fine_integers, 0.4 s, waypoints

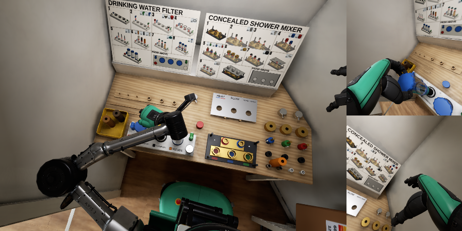R 585 -208 466, 21 0 -98, 98 0 21, 96, tips 15 -12 123, 21 106 124, 4 106 125, -13 107 122, -28 104 102. L 400 319 305, 1 0 -100, -36 -93 0, 47, tips 15 -16 124, 24 -78 125, 6 -79 126, -10 -43 56, -22 -42 51. Base. Camera 204 191 1023, 30 9 -95, 25 -97 -1
58502,-20807,46564,21106,21109,2166,9600,1497,-1197,12309,2110,10566,12424,396,10620,12530,-1254,10670,12162,-2815,10437,10222,40035,31883,30504,-30888,5688,-115,4747,1469,-1561,12450,2391,-7766,12543,563,-7851,12551,-1045,-4261,5562,-2190,-4164,5065,0,0,0

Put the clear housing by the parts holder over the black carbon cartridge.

58517,-20784,46544,21105,21109,2160,9600,1493,-1193,12310,2112,10562,12425,394,10616,12531,-1256,10666,12164,-2816,10434,10224,39978,31762,28484,-30913,5676,-1,3223,1766,-5277,11351,2201,-5820,12138,558,-5772,11947,-1025,-4253,5563,-2141,-4140,5095,-7,3,3
